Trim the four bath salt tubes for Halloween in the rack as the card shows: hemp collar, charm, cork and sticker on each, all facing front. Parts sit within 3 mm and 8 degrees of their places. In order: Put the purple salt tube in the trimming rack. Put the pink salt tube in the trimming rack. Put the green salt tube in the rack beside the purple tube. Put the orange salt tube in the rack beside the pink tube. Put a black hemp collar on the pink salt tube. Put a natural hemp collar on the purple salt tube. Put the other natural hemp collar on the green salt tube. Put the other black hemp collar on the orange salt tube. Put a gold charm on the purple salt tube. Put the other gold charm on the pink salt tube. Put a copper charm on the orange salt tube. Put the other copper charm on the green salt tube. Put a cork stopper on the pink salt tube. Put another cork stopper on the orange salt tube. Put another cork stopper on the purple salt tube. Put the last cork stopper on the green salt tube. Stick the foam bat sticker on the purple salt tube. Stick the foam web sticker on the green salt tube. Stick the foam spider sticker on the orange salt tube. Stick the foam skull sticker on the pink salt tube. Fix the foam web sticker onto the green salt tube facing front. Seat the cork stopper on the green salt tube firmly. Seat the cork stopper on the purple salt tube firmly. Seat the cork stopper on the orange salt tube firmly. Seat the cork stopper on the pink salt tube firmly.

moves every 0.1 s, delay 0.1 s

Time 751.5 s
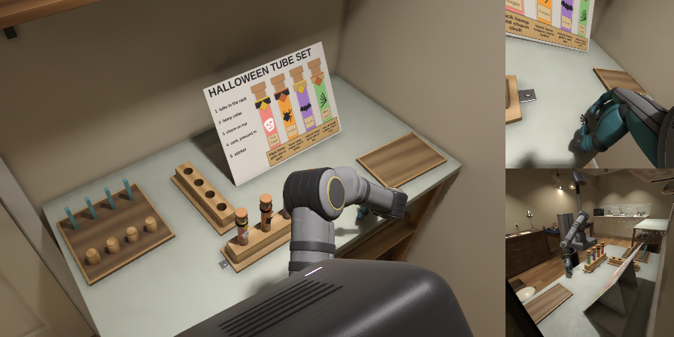C548 R582738425476597508539502592013t514520590i515556590m505537562e533644363

R500502507497516482500
R500502506497513485500
R500501504498509489500
hold
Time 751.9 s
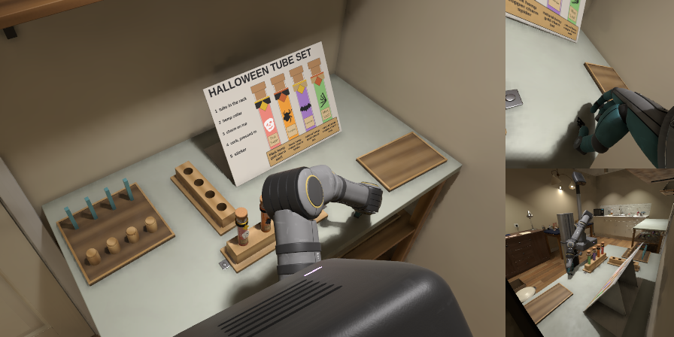C548 R583739428499600507555495583018t514518591i514561591m505537563e524644363

hold
hold
R500500500500500500500
hold
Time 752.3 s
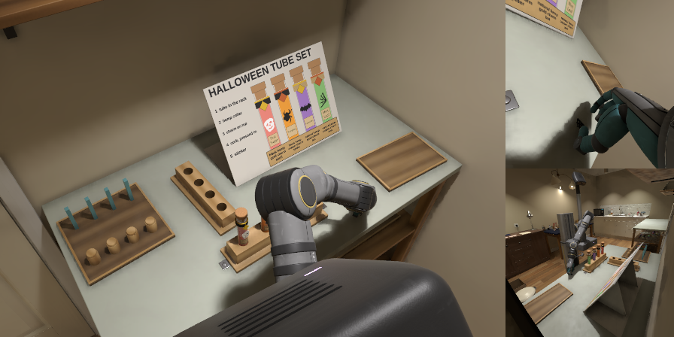C548 R583739428505600506558493581018t514518591i514561591m505537563e522645363

Rt500502500i500497500
R500502499500503500500t500504499i500496499m500500499
R500504497500506500500t500502500i500498500m501500500
R501505496500509500500t501504499i501496499m500500499
R501506496500509500500t501509497i502492497m500500497
R501506496500508500500t500499500i500499500m499500500
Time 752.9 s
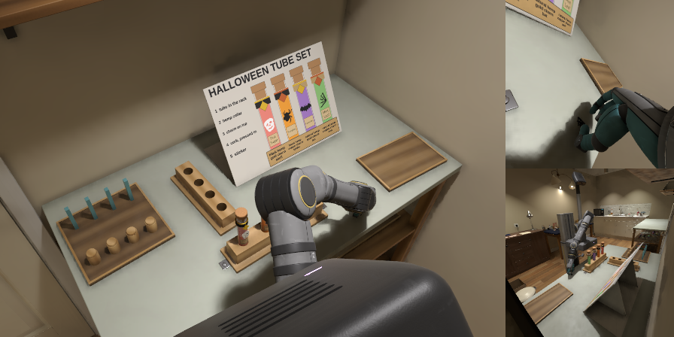C548 R583740428505600506562493578014t514521590i514558591m506537562e522645363

R500506497t500497501i499503501m500500501
R500505497500503500500
R500504498
hold
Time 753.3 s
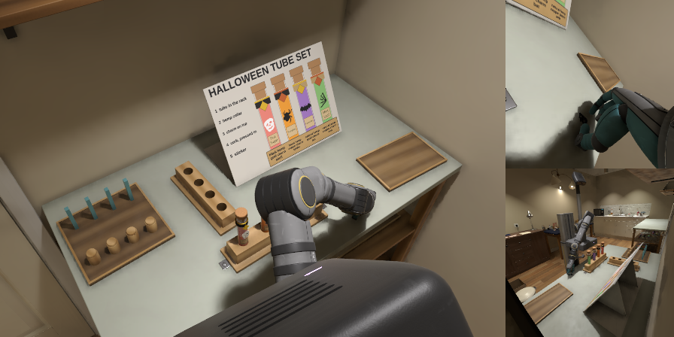C548 R584742427505600505567493574013t514521590i514557591m505537562e522646363

hold
R499500500
hold
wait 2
R500500500
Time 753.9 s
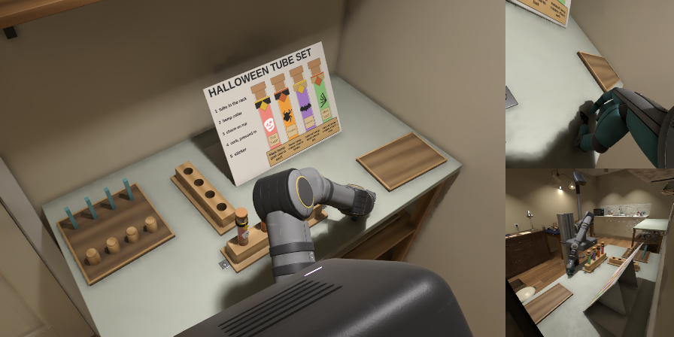C548 R584742426505600505567493573014t514521590i514558591m505537562e521646364

R500501500
R501502499
R500503500
R500503500
R500503500
hold
